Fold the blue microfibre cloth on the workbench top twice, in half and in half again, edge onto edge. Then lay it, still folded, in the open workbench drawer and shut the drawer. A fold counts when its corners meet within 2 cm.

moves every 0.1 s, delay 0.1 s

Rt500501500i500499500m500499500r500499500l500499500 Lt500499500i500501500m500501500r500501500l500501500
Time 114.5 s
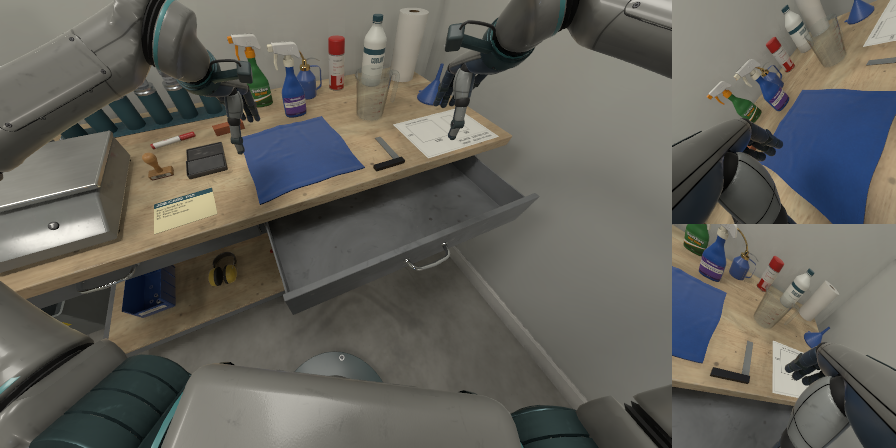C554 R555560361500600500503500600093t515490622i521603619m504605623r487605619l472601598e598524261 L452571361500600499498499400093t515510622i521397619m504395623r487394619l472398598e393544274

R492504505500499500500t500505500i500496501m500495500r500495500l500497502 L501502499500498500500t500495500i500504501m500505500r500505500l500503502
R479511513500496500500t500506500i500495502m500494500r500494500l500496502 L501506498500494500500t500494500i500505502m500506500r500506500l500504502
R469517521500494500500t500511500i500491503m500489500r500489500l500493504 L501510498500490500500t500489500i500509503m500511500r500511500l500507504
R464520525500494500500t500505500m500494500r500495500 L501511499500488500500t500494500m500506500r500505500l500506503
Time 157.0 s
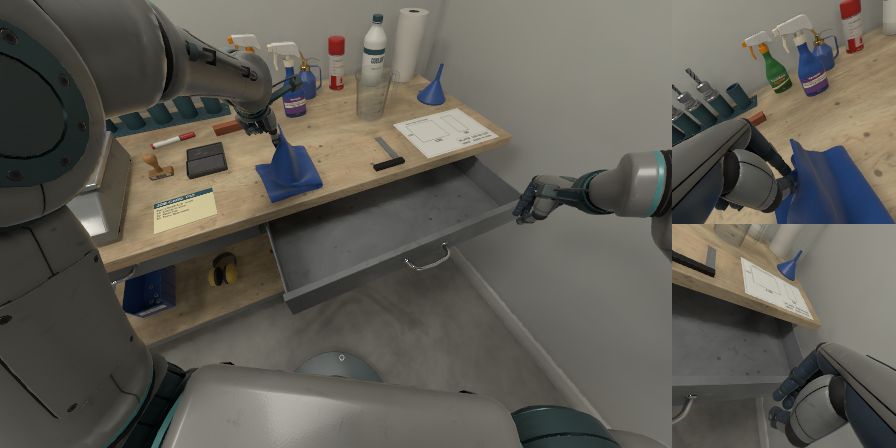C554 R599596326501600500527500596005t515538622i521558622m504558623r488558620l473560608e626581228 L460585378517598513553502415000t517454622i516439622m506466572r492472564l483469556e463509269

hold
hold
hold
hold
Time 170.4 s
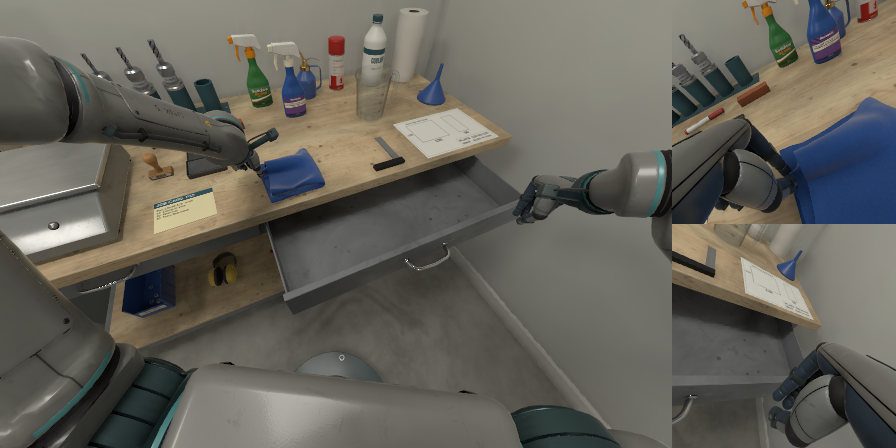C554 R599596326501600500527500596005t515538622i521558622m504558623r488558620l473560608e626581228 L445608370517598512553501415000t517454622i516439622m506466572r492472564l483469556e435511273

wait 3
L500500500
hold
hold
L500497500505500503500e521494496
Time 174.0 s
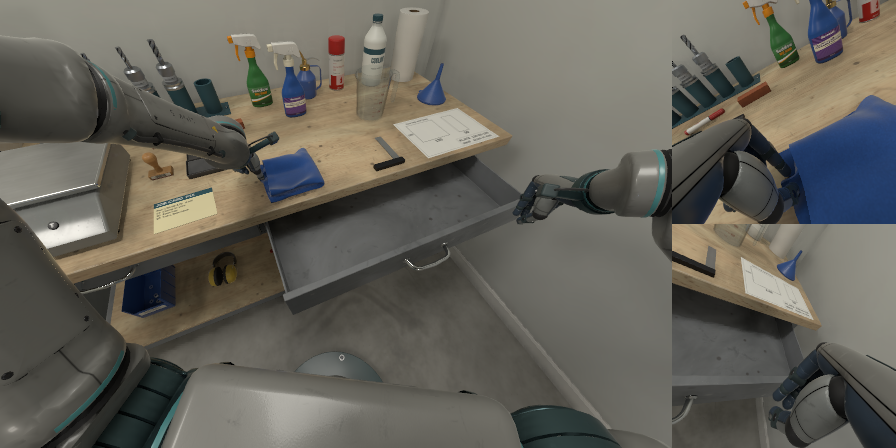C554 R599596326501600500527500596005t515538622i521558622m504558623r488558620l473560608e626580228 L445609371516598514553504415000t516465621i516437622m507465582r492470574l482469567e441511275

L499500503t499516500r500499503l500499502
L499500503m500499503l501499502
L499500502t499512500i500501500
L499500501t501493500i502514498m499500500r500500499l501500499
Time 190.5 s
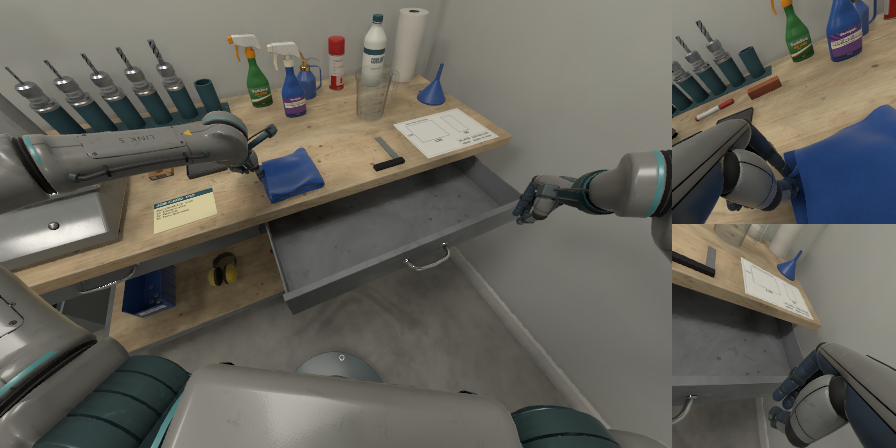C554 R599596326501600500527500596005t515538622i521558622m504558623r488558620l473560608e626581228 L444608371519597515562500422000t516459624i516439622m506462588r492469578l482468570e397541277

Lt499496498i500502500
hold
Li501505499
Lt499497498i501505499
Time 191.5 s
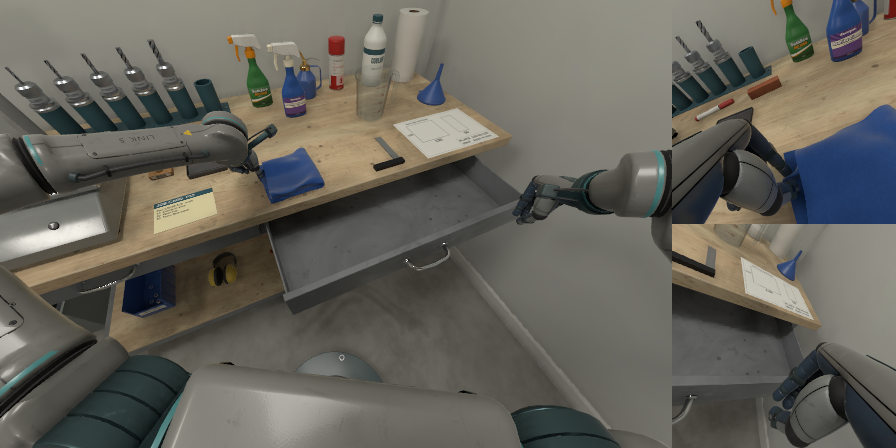C554 R599596326501600500527500596005t515538622i521558622m504558623r488558620l473560608e626581228 L444608371519597515562500422000t516459623i516439622m506463587r492469578l482468570e397541277

hold
Li501503499
Lt499498499i499496501
Li499495501
hold
Lt499499499i500501500
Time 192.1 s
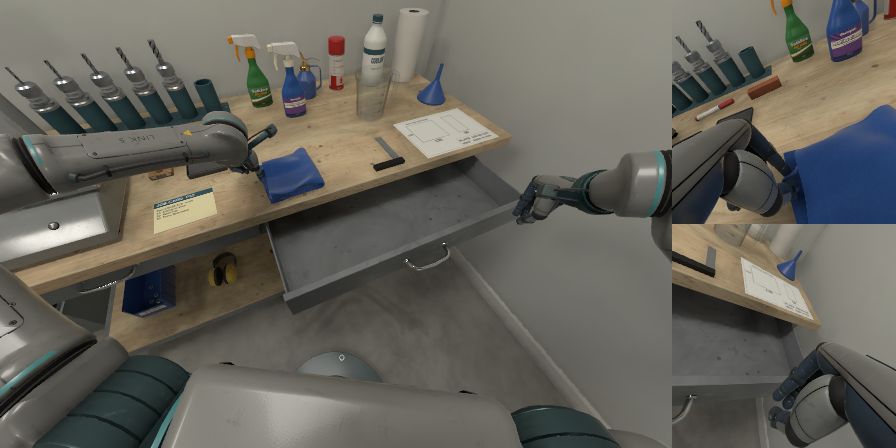C554 R599596326501600500527500596005t515538622i521558622m504558623r488558620l473560608e626581228 L444608371519597515562500422000t516459623i516437622m506463587r492469578l482468570e397541277

Li501504499
Li501505499
Lt499500500
Li499497501
hold
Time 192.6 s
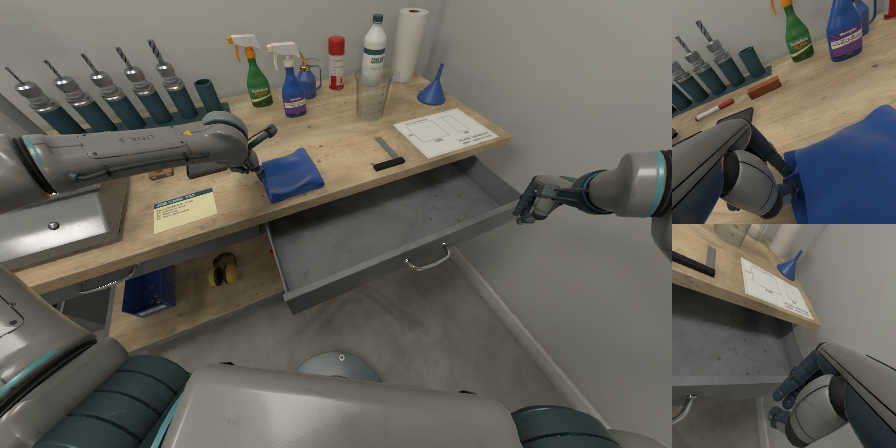C554 R599596326501600500527500596005t515538622i521558622m504558623r488558620l473560608e626581228 L444608371519597515562500422000t516460622i516440622m506463587r492469578l482468570e397541277

hold
Li500503499
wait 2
Li499497501
Li499495501
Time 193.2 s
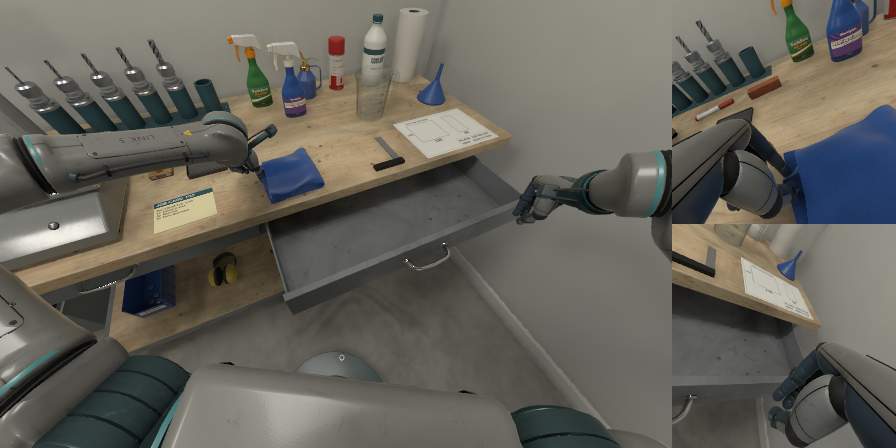C554 R599596326501600500527500596005t515538622i521558622m504558623r488558620l473560608e626581228 L444608371519597515562500422000t516461623i516440621m506463587r492469578l482468570e397541277

hold
Li500502500
hold
Li501505499
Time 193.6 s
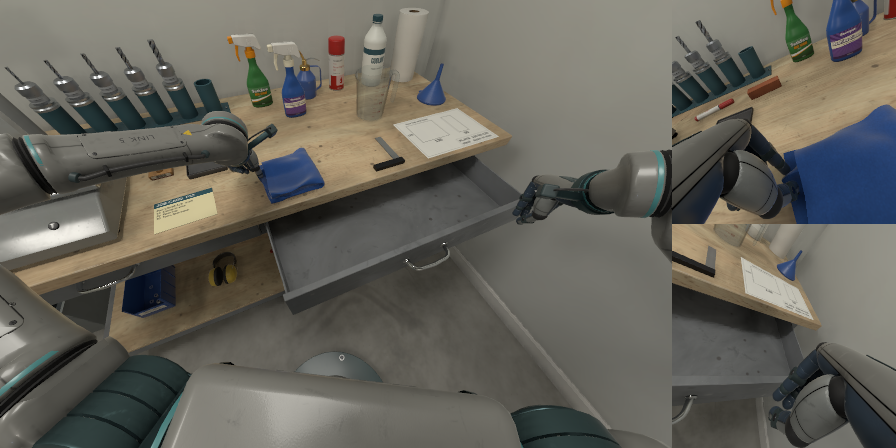C554 R599596326501600500527500596005t515538622i521558622m504558623r488558620l473560608e626581228 L444608371519597515562500422000t516461623i516437622m506463587r492469578l482468570e397541277

Li501505499
hold
Li499497500
Li499496501
hold
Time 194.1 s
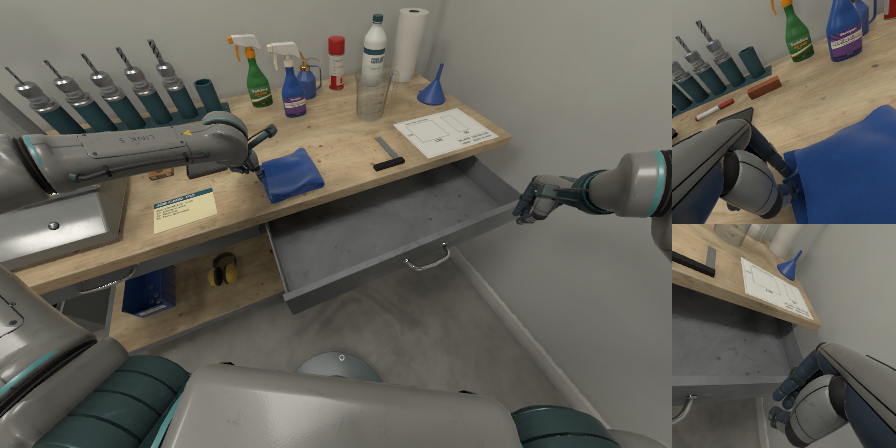C554 R599596326501600500527500596005t515538622i521558622m504558623r488558620l473560608e626581228 L444608371519597515562500422000t516461623i516440622m506463587r492469578l482468570e397541277

Li499497500
Li500501500
Li500504499
Li501505499
hold
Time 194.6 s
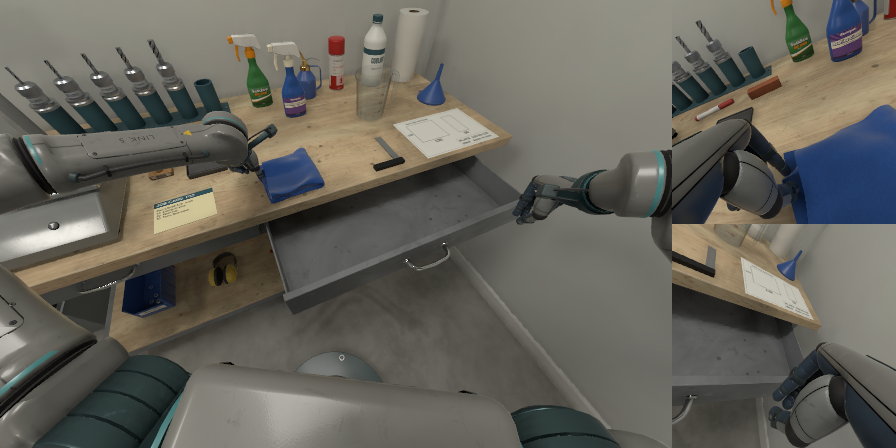C554 R599596326501600500527500596005t515538622i521558622m504558623r488558620l473560608e626581228 L444608371519597515562500422000t516461623i516439622m506463587r492469578l482468570e397541277

Li499497500
Li499496501
hold
Lt501487494i501506499m500501498r500501498l500500499
Lt503473486i504522493m500502496r500501496l501501496
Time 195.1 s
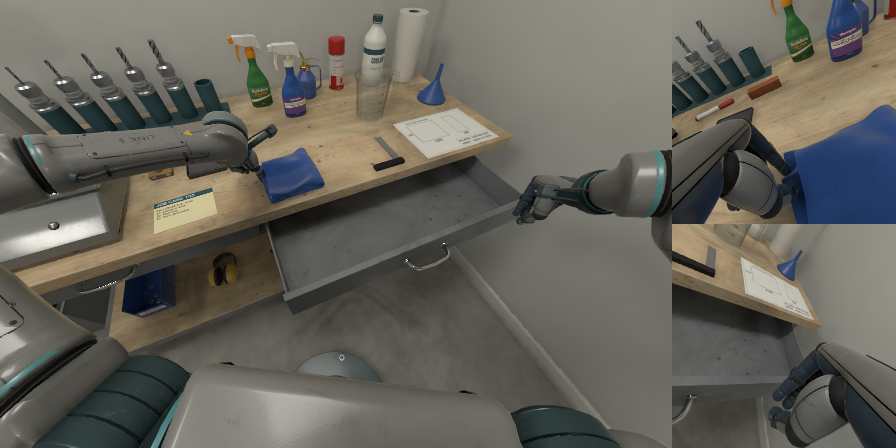C554 R599596326501600500527500596005t515538622i521558622m504558623r488558620l473560608e626581228 L444608371519597515562500422000t516461623i516437622m506463587r492469578l482468570e397541277

Lt505463477i507534485
Lt504466479m500502496r500501496l502501496
Lm500502496r500501496l501501496
Lt504466479r500501496
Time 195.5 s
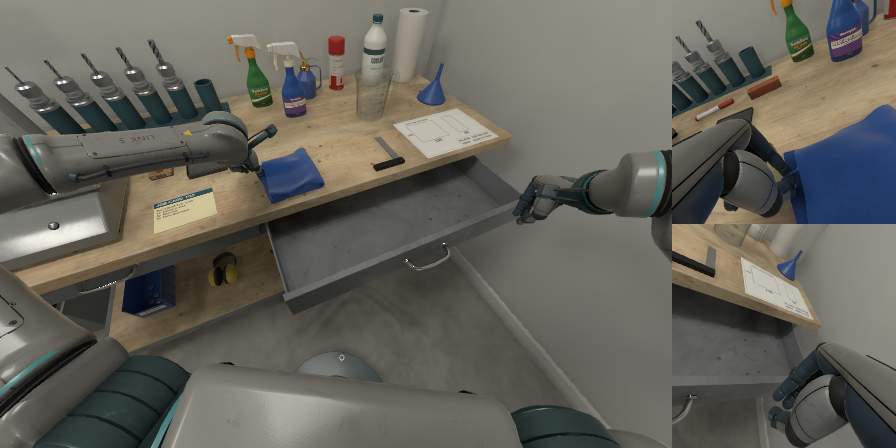C554 R599596326501600500527500596005t515538622i521558622m504558623r488558620l473560608e626581228 L444608371519597515562500422000t516456621i516441622m506463585r492470575l483469566e397541277

L500498500m501502496r500501496l501501496
L502491501m501502496r500501496l501500496
L504482502i506532485r500501496l501500496
L506477503m500502496r500501496e504494500
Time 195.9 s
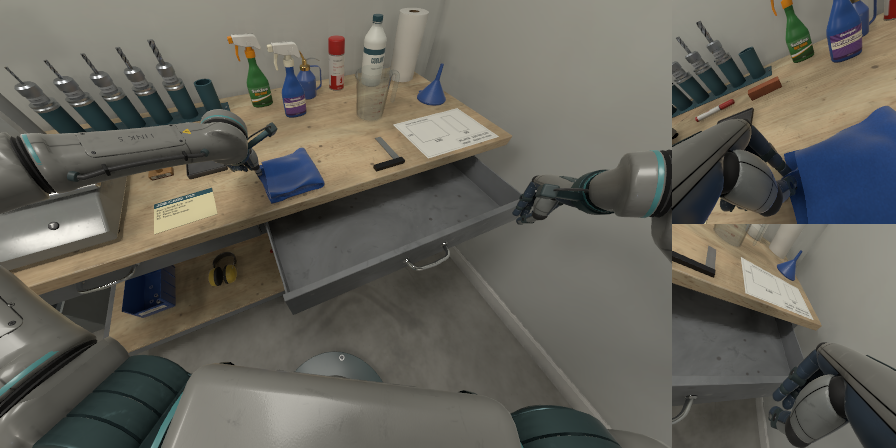C554 R599596326501600500527500596005t515538622i521558622m504558623r488558620l473560608e626581228 L445607371519597515562500422000t516455621i516440622m506463584r492471571l484470561e398540277

L508475504r500501496l500500498e506494502
L511477507r500500496l500500498
L512478509m500502496
L513480509r500500497
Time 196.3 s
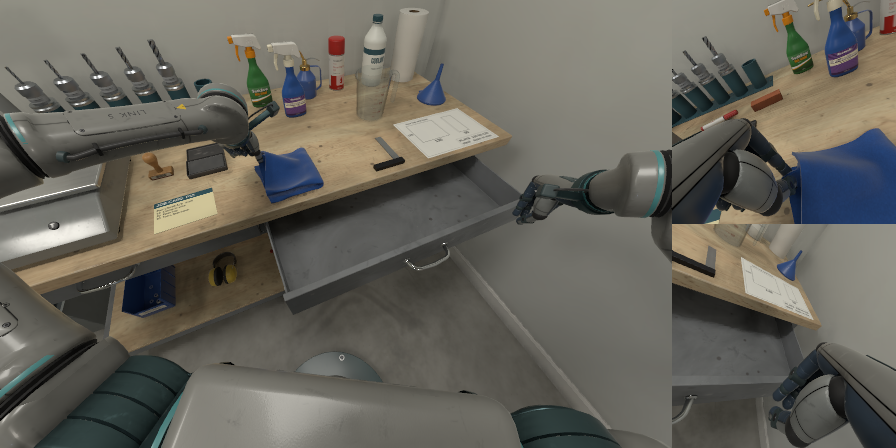C554 R599596326501600500527500596005t515538622i521558622m504558623r488558620l473560608e626581228 L448597373519597515563500422000t517455621i516440622m506464583r492472566l484469558e401537278

L512482508m501501496
L507490505m501501496r499499498
Lm501501496
Lm500501496
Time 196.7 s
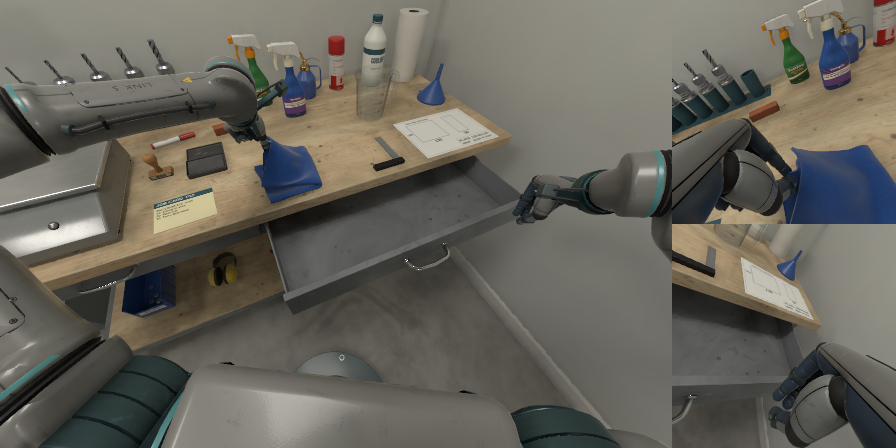C554 R599596326501600500527500596005t515538622i521558622m504558623r488558620l473560608e626581228 L453590377519597515562500422000t517455621i516440622m506464581r492472565l483469556e405533280

Lm500501496r500500498
Lm500501496
Lm500501496
Lm500501496
L501497501501501501500m501501496
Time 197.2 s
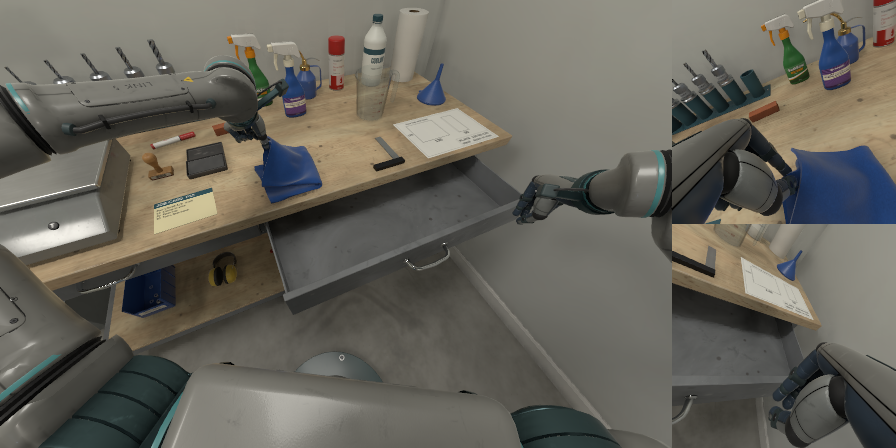C554 R599596326501600500527500596005t515538622i521558622m504558623r488558620l473560608e626581228 L453590377519597515562500422000t517455621i516440622m506464577r492471564l483469556e406533280

L507485503505504504500m501501497
L513473505508508507500m501501497e504494498
L516468505510510509500e505494498
L516469506511511510500t504467479m500501497e505493498
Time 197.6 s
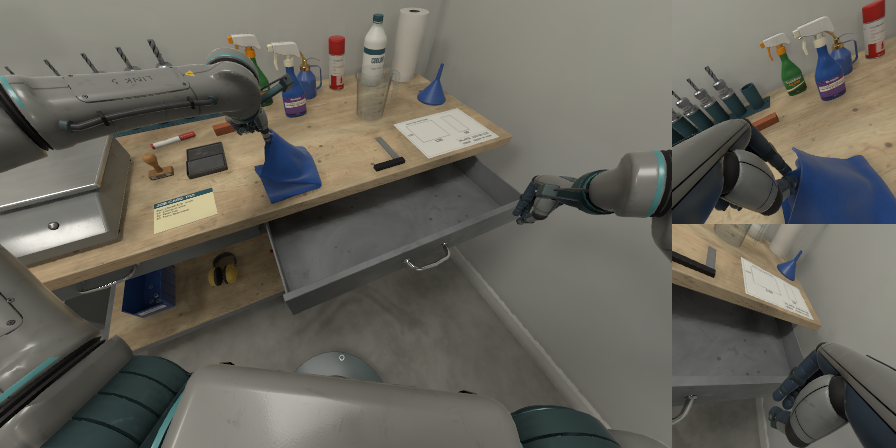C554 R599596326501600500527500596005t515538622i521558622m504558623r488558620l473560608e626581228 L455584378515597520557508418000t517454621i516440622m507465574r492471564l483469556e407531280

L516469506510511509500m500502498e506492498
L515468506510511509500e505493498
L514468505511510509500m500501498e504495497
L513467504511510509500m500501498e502496496
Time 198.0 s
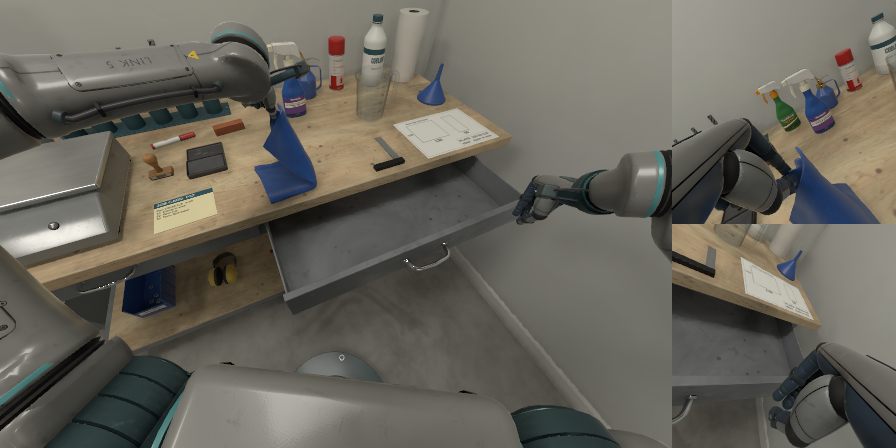C554 R599596326501600500527500596005t515538622i521558622m504558623r488558620l473560608e626581228 L462570381505594533541528413000t517454621i516439622m507466572r492471564l483469556e409528279

L512464503512510507500e500496495
L510461503513509506500m500501498e498496494
L507459501513508505500e496498493
L505457500513507504500e495499492
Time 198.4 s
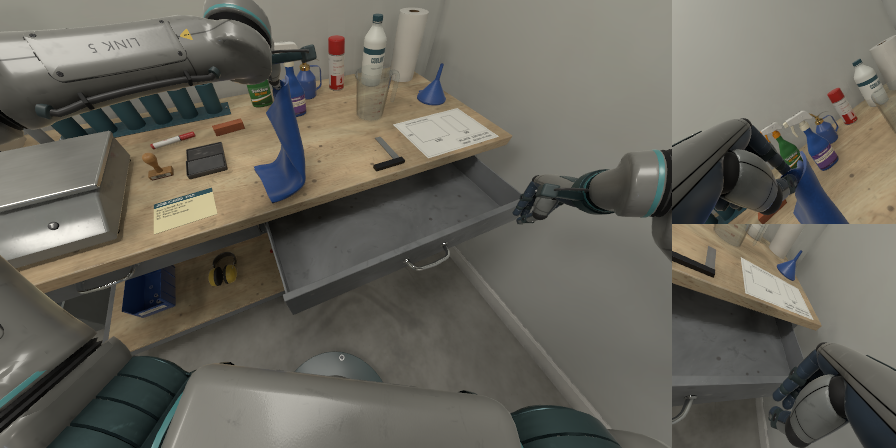C554 R599596326501600500527500596005t515538622i521558622m504558623r488558620l473560608e626581228 L467554384500588548523547415000t517454621i516439622m507467572r492471564l483469556e410526277

L505454499514508503500e494499492
L505455499514508503500e494500493
L504455499514508503500
L503458500514507503500
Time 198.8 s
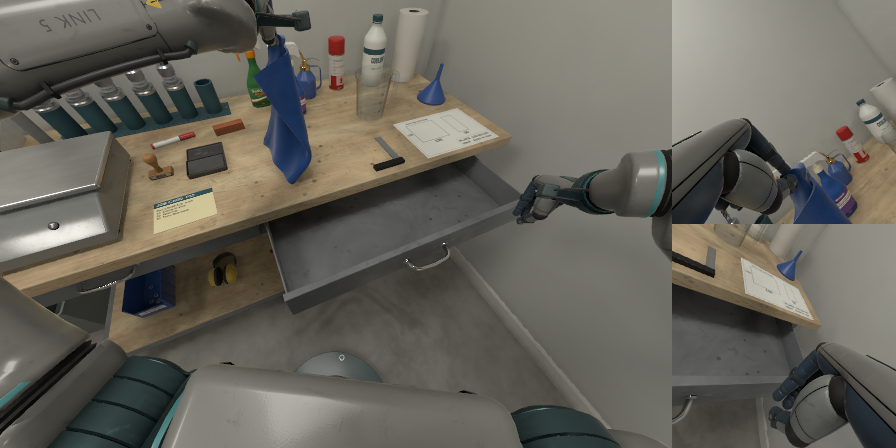C554 R599596326501600500527500596005t515538622i521558622m504558623r488558620l473560608e626581228 L469534384501576565511564424000t517454621i516439622m507467572r492471564l483469556e408526274

L503459500514507503500
L503462500512507503500
L503469499510506503500
L502476500508504502500i506533485
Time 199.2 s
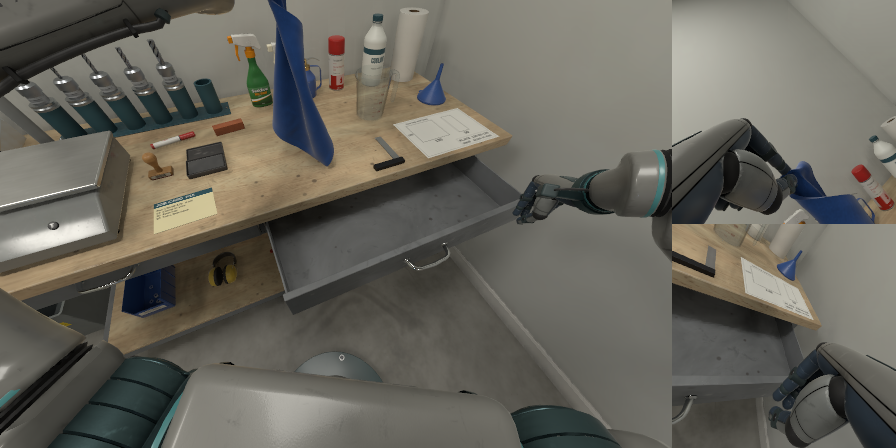C554 R599596326501600500527500596005t515538622i521558622m504558623r488558620l473560608e626580228 L471516385505563578499578437000t517454621i516439622m507467572r492471564l483469556e407525272

L501487500
hold
hold
hold
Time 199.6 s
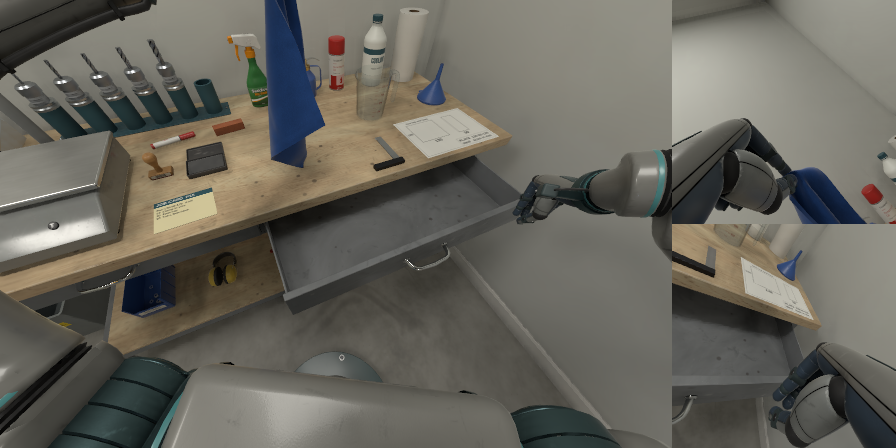C554 R599596326501600500527500596005t515538622i521558622m504558623r488558620l473560608e626580228 L472509385507558582495582443000t517454621i516439622m507467571r492471564l483469556e407525271

hold
hold
hold
hold
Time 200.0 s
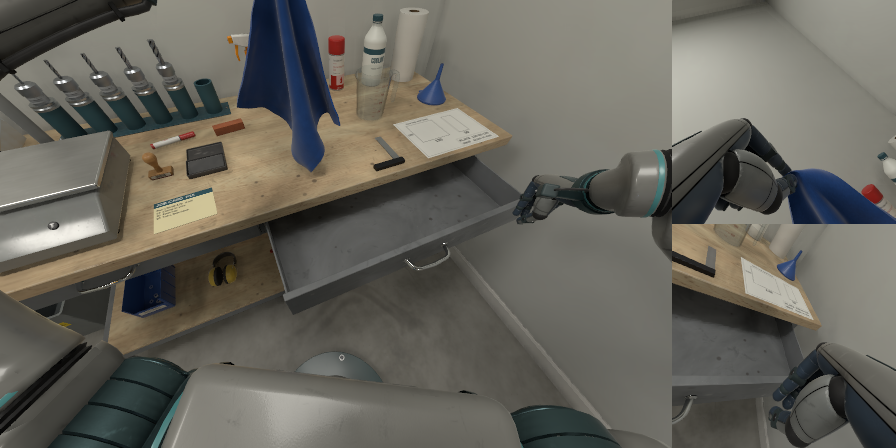C554 R599596326501600500527500596005t515538622i521558622m504558623r488558620l473560608e626580228 L472510385507557582496582443000t517454621i516439622m507467571r492471564l483469556e407525271

hold
hold
hold
hold
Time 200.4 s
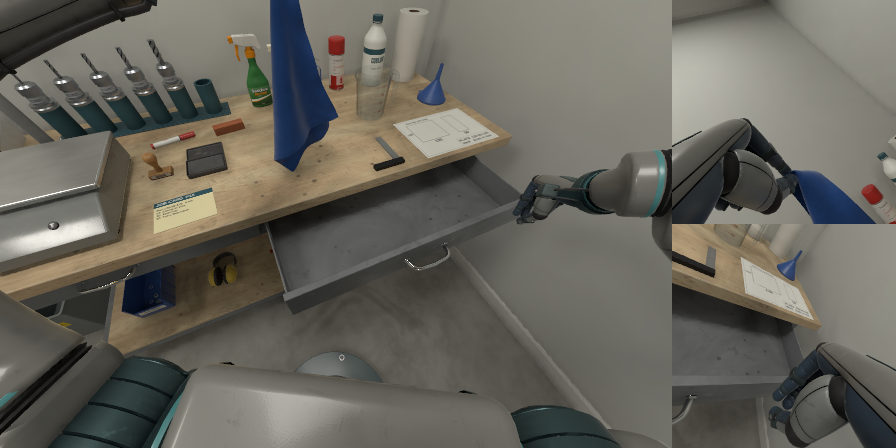C554 R599596326501600500527500596005t515538622i521558622m504558623r488558620l473560608e626580228 L472510385507557582496582443000t517453621i516439622m507467571r492471564l483469556e407525271

hold
hold
hold
hold
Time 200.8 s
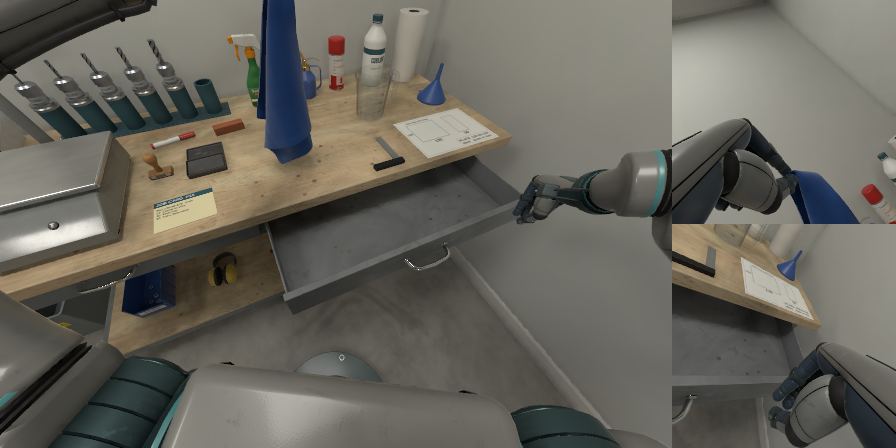C554 R599596326501600500527500596005t515538622i521558622m504558623r488558620l473560608e626580228 L472510385507557582496582443000t517453621i516439622m507467571r492471564l483469556e407525271

hold
hold
hold
hold
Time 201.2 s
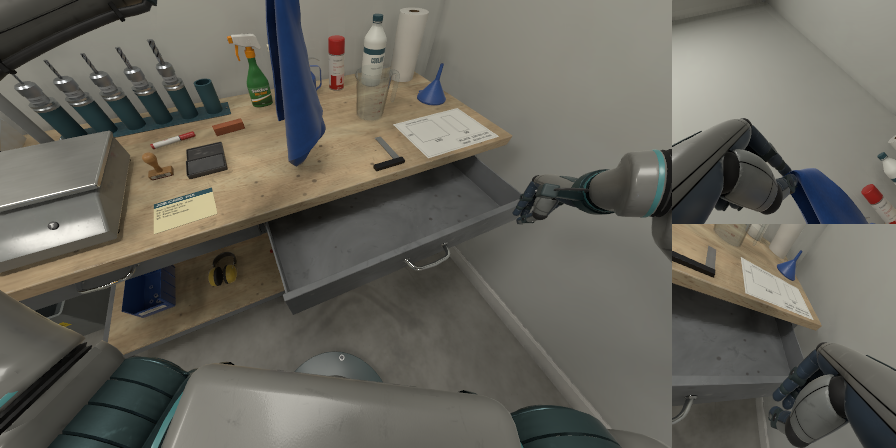C554 R599596326501600500527500596005t515538622i521558622m504558623r488558620l473560608e626580228 L472510385507557582496582443000t517453621i516439622m507467571r492471564l483469556e407525271

hold
hold
hold
hold
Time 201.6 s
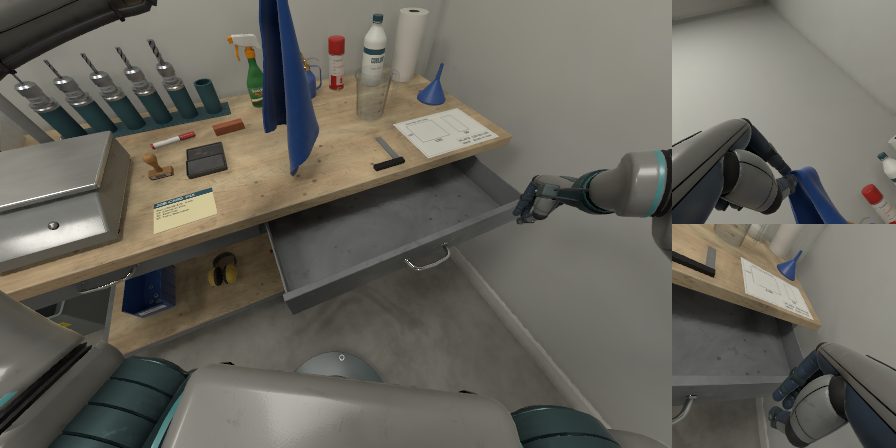C554 R599596326501600500527500596005t515538622i521558622m504558623r488558620l473560608e626580228 L472510385507557582496582443000t517453621i516439622m507467571r492471564l483469556e407525271

hold
hold
hold
hold
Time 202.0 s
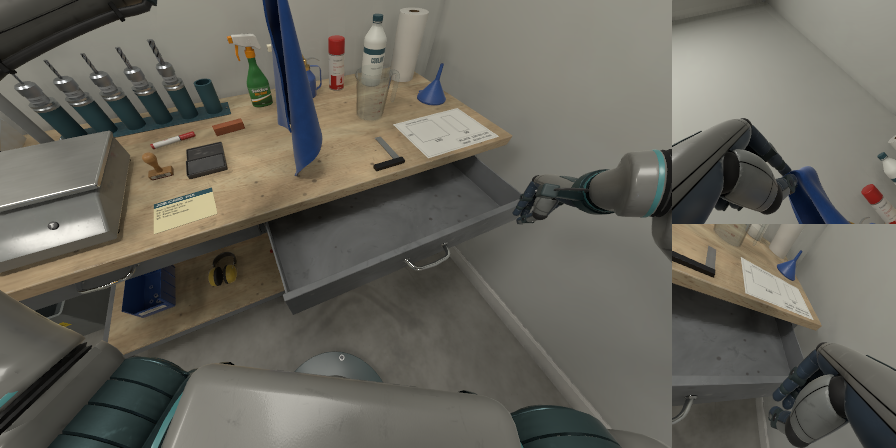C554 R599596326501600500527500596005t515538622i521558622m504558623r488558620l473560608e626580228 L472510385507557582496582443000t517453621i516439622m507467571r492471564l483469556e407525271

hold
hold
hold
hold
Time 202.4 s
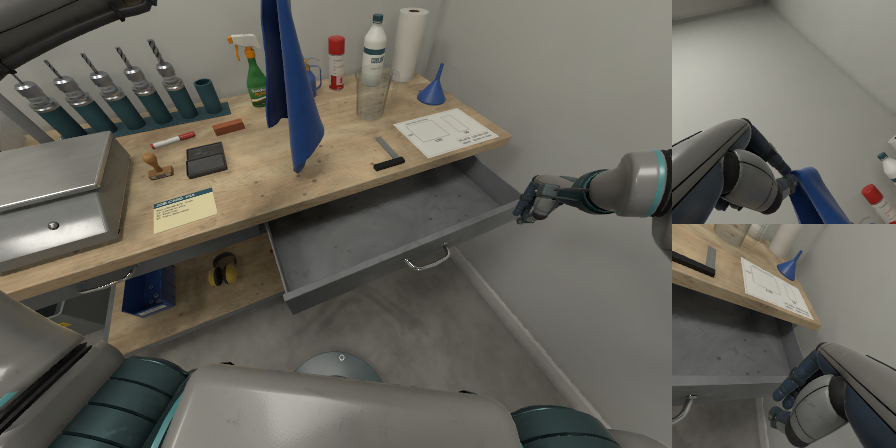C554 R599596326501600500527500596005t515538622i521558622m504558623r488558620l473560608e626580228 L472510385507557582496582443000t517453621i516439622m507467571r492471564l483469556e407525271

hold
hold
hold
hold
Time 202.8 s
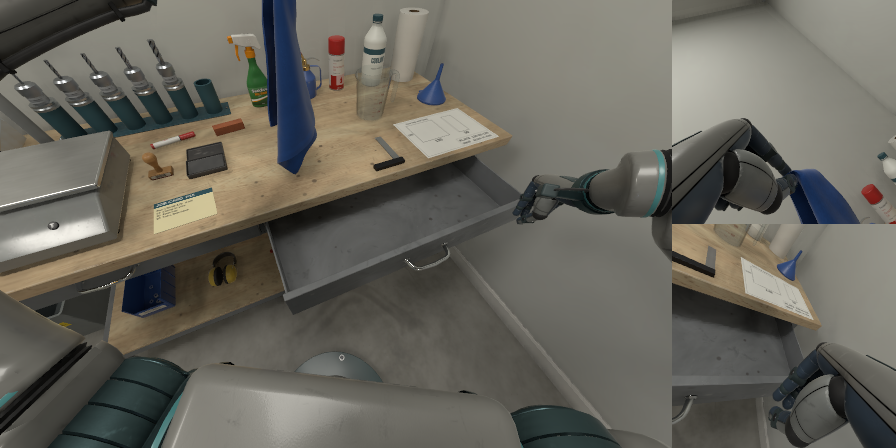C554 R599596326501600500527500596005t515538622i521558622m504558623r488558620l473560608e626580228 L472510385507557582496582443000t517453621i516439622m507467571r492471564l483469556e407525271

hold
hold
hold
hold
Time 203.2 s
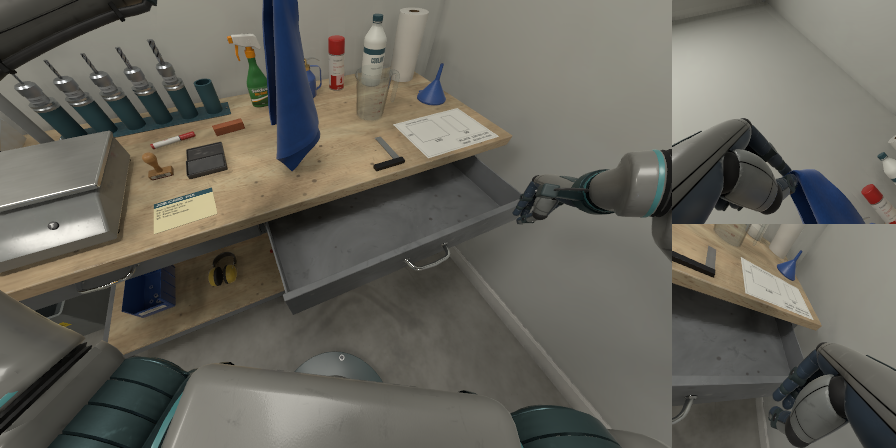C554 R599596326501600500527500596005t515538622i521558622m504558623r488558620l473560608e626580228 L472510385507557582496582443000t517453621i516439622m507467571r492471564l483469556e407525271

hold
hold
hold
hold
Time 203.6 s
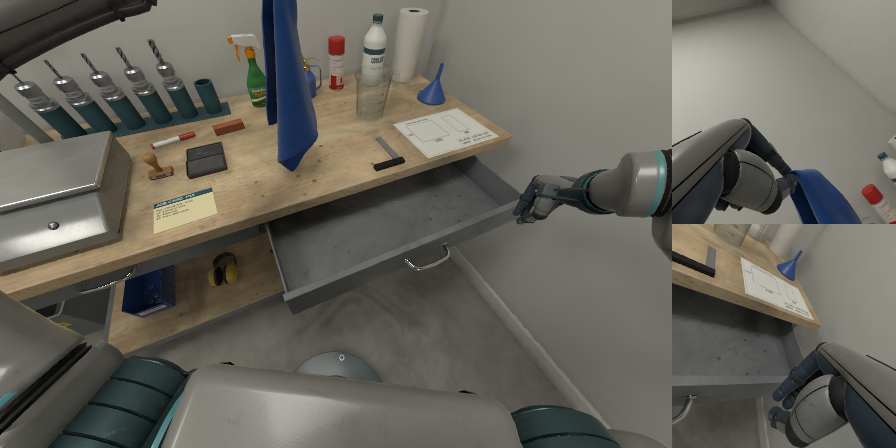C554 R599596326501600500527500596005t515538622i521558622m504558623r488558620l473560608e626580228 L472510385507557582496582443000t517453621i516439622m507467571r492471564l483469556e407525271

hold
hold
hold
hold
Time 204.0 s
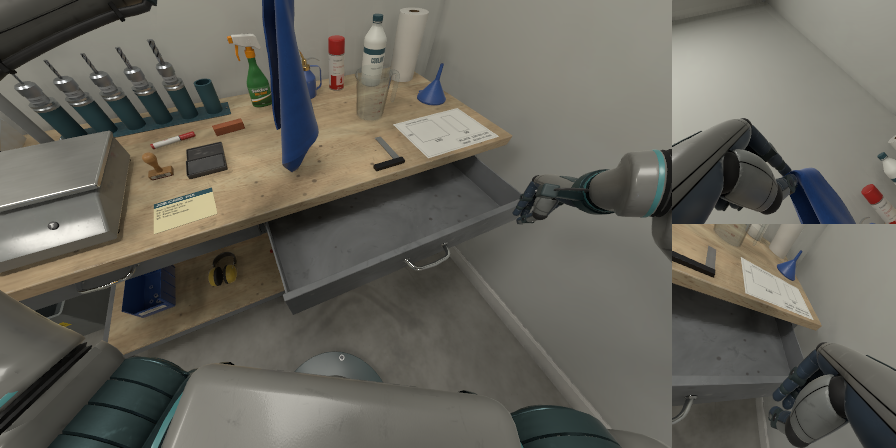C554 R599596326501600500527500596005t515538622i521558622m504558623r488558620l473560608e626580228 L472510385507557582496582443000t517453621i516439622m507467571r492471564l483469556e407525271

hold
hold
hold
hold
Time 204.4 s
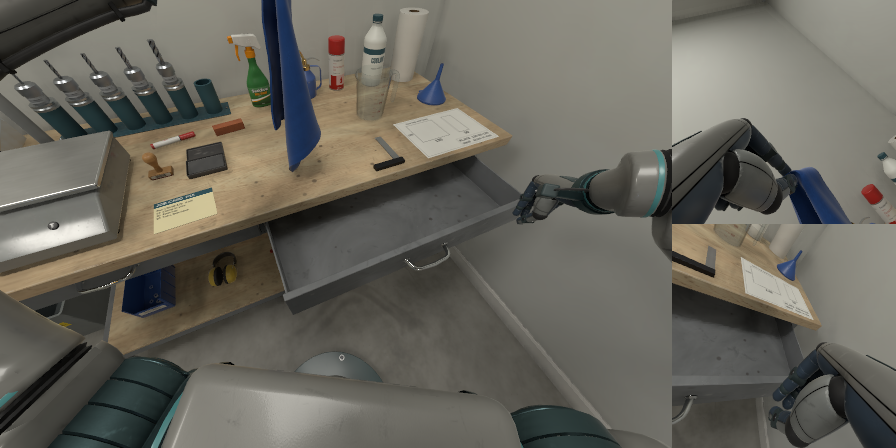C554 R599596326501600500527500596005t515538622i521558622m504558623r488558620l473560608e626580228 L472510385507557582496582443000t517453621i516439622m507467571r492471564l483469556e407525271

hold
hold
hold
hold
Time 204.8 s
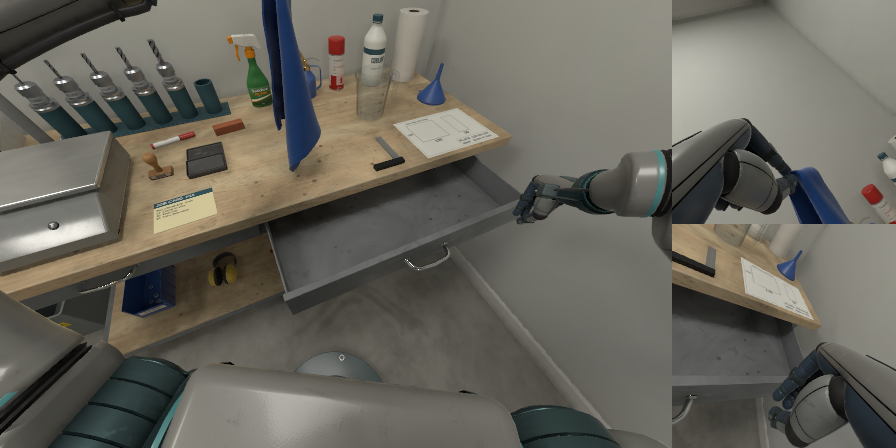C554 R599596326501600500527500596005t515538622i521558622m504558623r488558620l473560608e626580228 L472510385507557582496582443000t517453621i516439622m507467571r492471564l483469556e407525271

hold
hold
hold
hold
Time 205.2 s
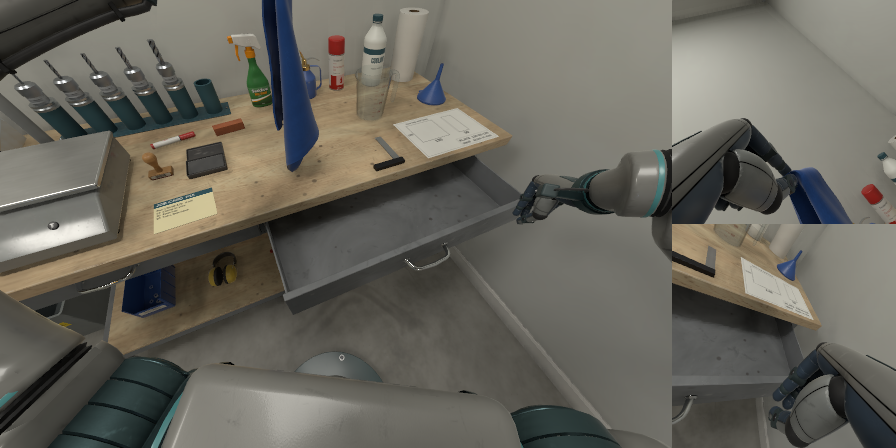C554 R599596326501600500527500596005t515538622i521558622m504558623r488558620l473560608e626580228 L472510385507557582496582443000t517453621i516439622m507467571r492471564l483469556e407525271

hold
hold
hold
hold
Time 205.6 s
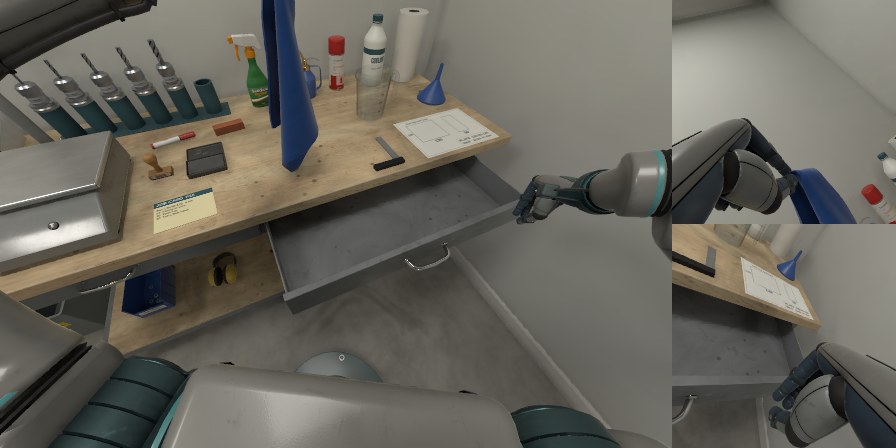C554 R599596326501600500527500596005t515538622i521558622m504558623r488558620l473560608e626580228 L472510385507557582496582443000t517453621i516439622m507467571r492471564l483469556e407525271

hold
hold
hold
R487495512501498502500t500497500i500503501m500503500r500503500l499504500 L500502500
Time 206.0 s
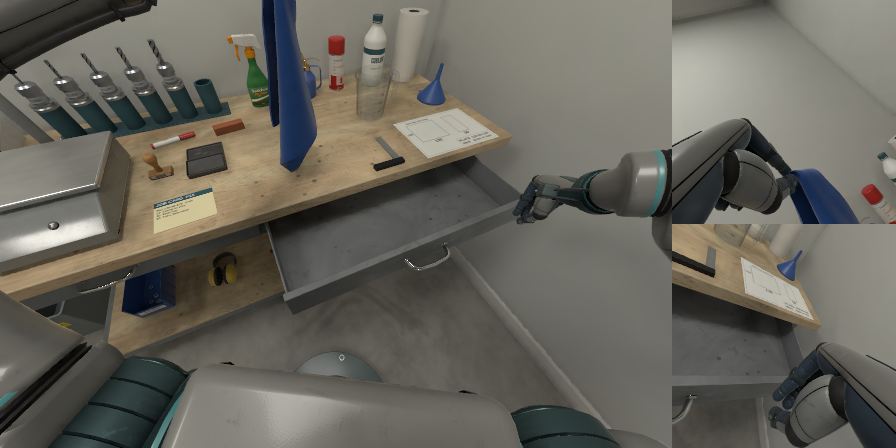C554 R599596326501600500527500596005t515538622i521558622m504558623r488558620l473560608e626580228 L472510385507557582496582443000t517453621i516439622m507467571r492471564l483469556e407525271

R474489524502496504500t500494500i500506501m500506500r500506500l501503500 L500504501
R466486532503495504500t500489500i500511501m500511500r500507499l500510500 L499507502
R463485534504494505500t500495500i500505501m500505500l500505500 L498508502
R462485534504494505500t500487500i500513500m500512500r500510500l500513499e493464529 L499507501
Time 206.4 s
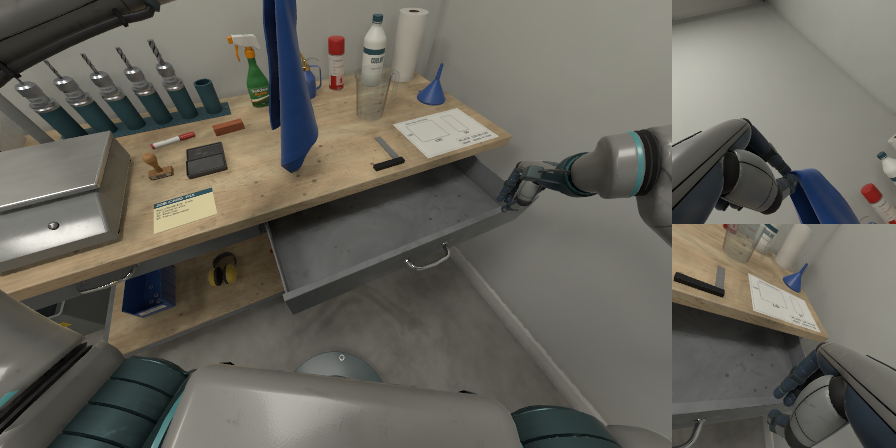C554 R590592334497600502522499598016t515532622i521563623m504563623r487563620l473564608e626569235 L471511385507557582496582443000t517453621i516439622m507467571r492471564l483469556e406526271

R462485535504494506500t500496500i500503500m500503500r500505500l500504500e490468531 L500506501
R461486536504494506500t500485500i500514500m500514500r500513500l500514498 L500507502
R462485536505493506500t500498500i500501499m500502500r500504500l500502500 L499508502
R462488535505492506500t500487500i500513499m500513500r500514500l500512498 L499507501
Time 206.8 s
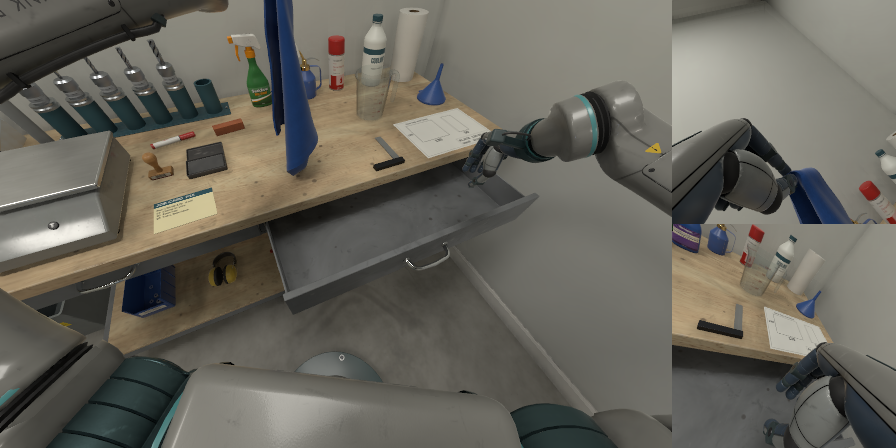C554 R573586349489599506514496599035t515523622i521572624m504573623r487572619l472574608e621553248 L471514386506557582496582443000t517453621i516439622m507467571r492471564l483469556e405527272

R462490535504492507500 L499506500
R461492536504491509500l500508498 L500507501
R461494537504490510500 L499508502
R462496537503489509500 L499508502
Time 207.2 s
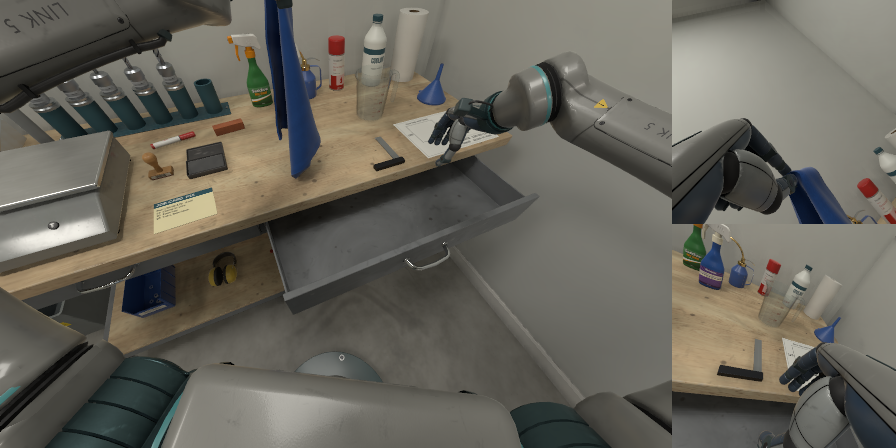C554 R554581366476597509500491600059t515511622i521585623m504585623r487585619l472586605e612546266 L471518386507557582496582443000t517453621i516439622m507467571r492471564l483469556e404528273

R462496537503490509500 L499507501e496506504
R463496536503490509500 L500507501e496506504
R466496533503491509500 L499507501e498504502
R470497529503492508500 L500506501e499502500
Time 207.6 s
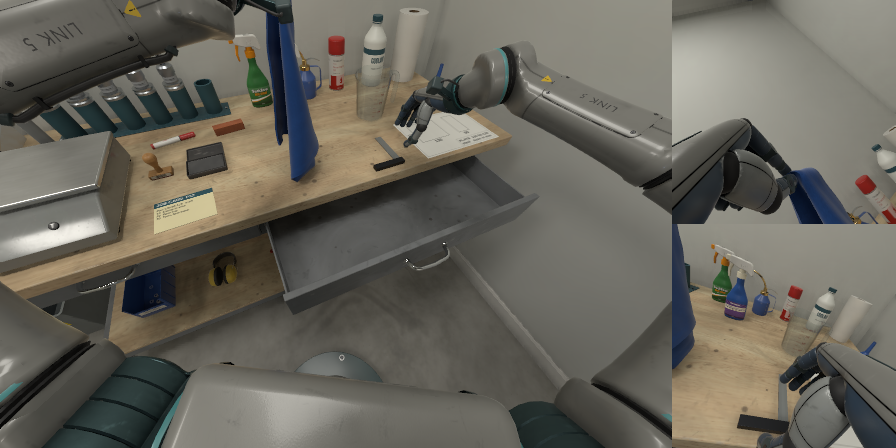C554 R538579381463593507486487598060t515510622i521585623m504585623r487585619l472586605e601548280 L471521387507558582496582443000t517453621i516439622m507467571r492471564l483469556e403530274

R477498523503494506500 L500504501
R487498513
R495499504501499502500
hold
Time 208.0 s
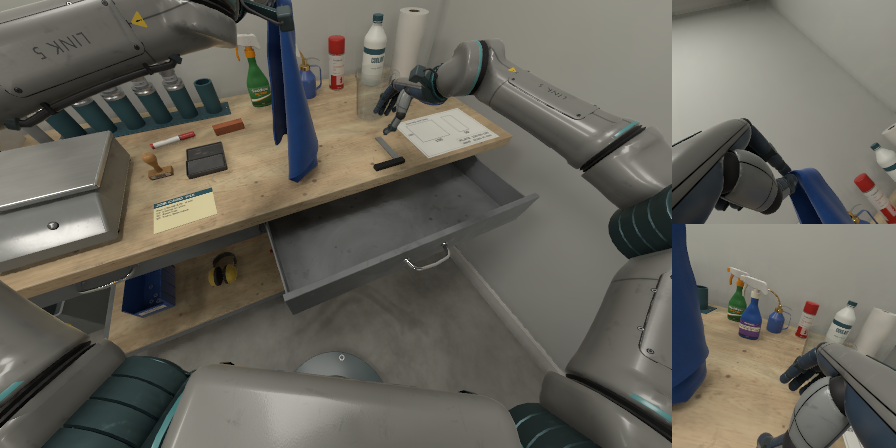C554 R529578389457590506480484597060t515510622i521585623m504585623r487585619l472586605e596551286 L470523387507558582496582443000t517453621i516439622m507467571r492471564l483469556e403530273

L501500499
hold
hold
hold
